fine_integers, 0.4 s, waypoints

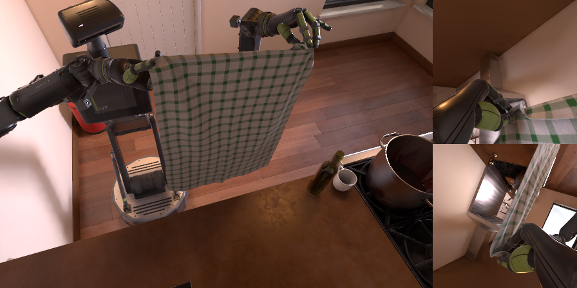R 422 168 1553, 47 49 74, 20 76 -62, 0, tips 14 39 125, 21 51 126, 4 49 126, -13 47 122, -27 48 109. L 441 548 1556, 95 17 -25, -17 -39 -91, 0, tips 15 -36 125, 22 -51 126, 3 -52 126, -12 -47 122, -27 -90 109. Camera 929 140 1946, -55 20 -81, 30 95 3
42157,16760,155334,-6228,4071,-3576,0,1408,3907,12540,2081,5077,12578,397,4914,12638,-1270,4686,12161,-2715,4843,10944,44056,54813,155555,-17450,9911,-12010,16,1481,-3643,12540,2186,-5103,12589,338,-5215,12615,-1205,-4723,12199,-2731,-9034,10881

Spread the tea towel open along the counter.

42258,16773,155332,-6219,4066,-3575,0,1526,4708,12244,2065,4540,12386,396,4524,12517,-1269,4680,12158,-2708,4840,10944,44277,54854,155526,-17446,9909,-12004,0,1587,-5230,11997,2036,-4201,12207,392,-4742,12384,-1206,-4794,12194,-2751,-8991,10899
